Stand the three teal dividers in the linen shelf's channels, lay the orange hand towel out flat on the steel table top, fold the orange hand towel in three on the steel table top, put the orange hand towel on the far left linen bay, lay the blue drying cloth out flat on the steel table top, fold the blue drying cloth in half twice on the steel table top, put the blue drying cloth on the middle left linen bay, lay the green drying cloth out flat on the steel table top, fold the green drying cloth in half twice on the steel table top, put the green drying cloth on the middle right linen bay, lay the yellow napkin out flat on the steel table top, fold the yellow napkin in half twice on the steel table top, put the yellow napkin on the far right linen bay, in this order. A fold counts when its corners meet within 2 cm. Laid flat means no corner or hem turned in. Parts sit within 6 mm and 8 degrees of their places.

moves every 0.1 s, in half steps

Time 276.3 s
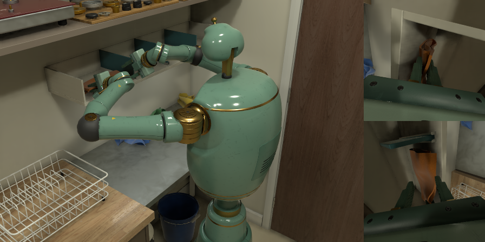C529 R437643629427553542546585473046e516636663 L400653609426534558473406521011e425644507

hold
hold
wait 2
R502500500500500500503 L502498500500500500514
L502496500500500500527
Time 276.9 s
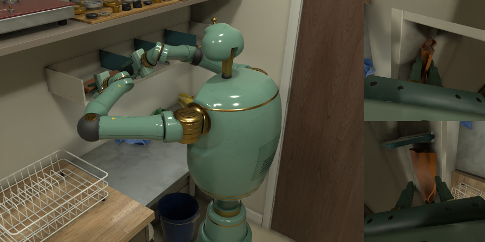C529 R436643629427553542546585473049e516636662 L400653609426535558473406521025e425644507

R502498500500500500495 L500494500
L502496500
hold
R500500500
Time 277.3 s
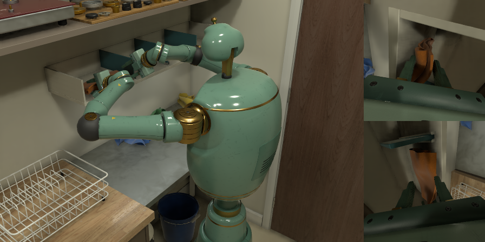C529 R436643629427553542546585473044e516636662 L400652609426534558473406521038e425644507

hold
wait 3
L505500495
L512500489
L518498483
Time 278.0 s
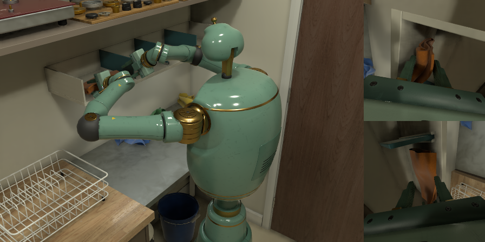C529 R436643629427553542546585473044e516636662 L401652608426534558473406521038e425644506

L522498482
L524498481
L522498482e503492487
L520500482e503492489
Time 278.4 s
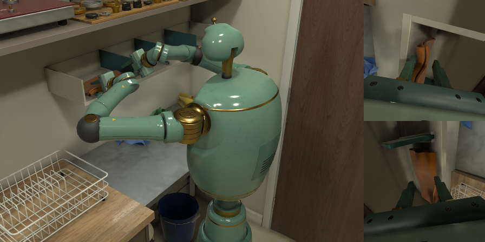C529 R436643629427553542546585473044e516636662 L406652604426534558473406521038e425643503

L519498485498500499505e501492489
L517494487492504492500
L517492487488508486500
L515482488488508486500
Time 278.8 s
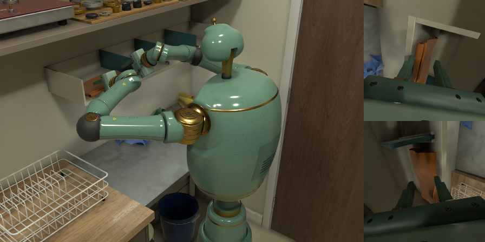C529 R436643629427553542546585473044e516636662 L410651601430541559469409526043e426640501

L513474486486508487500
L510472489488508486500
L508472492491506488500
L505476495491504490500
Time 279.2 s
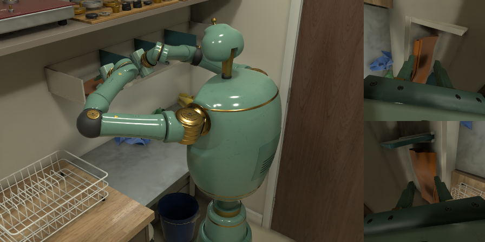C529 R436643629427553542546585473044e516636662 L412646599438552558462415536043e428635499

L503482497494504493500
L502490500
hold
hold
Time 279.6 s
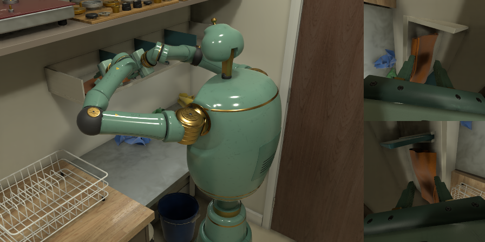C529 R436643629427553542546585473044e516636662 L412643598440555558460417538043e428634499

hold
hold
hold
L500500500498500500500
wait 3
R503502503500502498500
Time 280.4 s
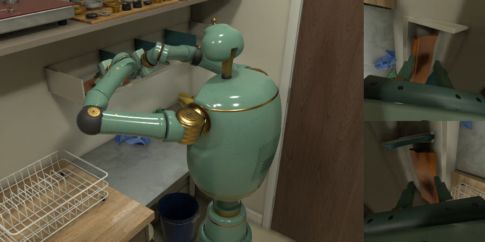C529 R436643629427553542546585473044e516636662 L412643598440556557460417539043e428634500

R504506509497504497503
R508512516496506493500
R511516520493508489494
R512520522493510487500
